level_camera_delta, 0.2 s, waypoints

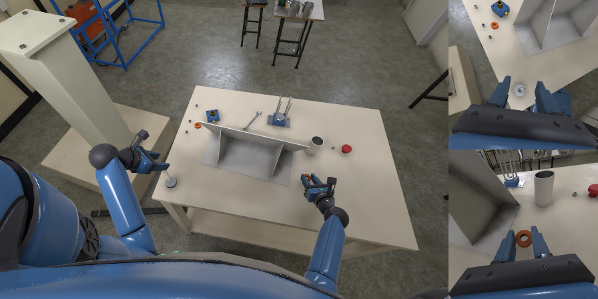R 361 816 377, -7 47 88, 100 0 8, 33. L -237 675 379, 42 82 40, 69 0 -73, 52. Base. Head 11 57. Camera 870, 0 84 54, 100 0 0

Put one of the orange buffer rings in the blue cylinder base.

R500493500500500500490 L500500500500500500500
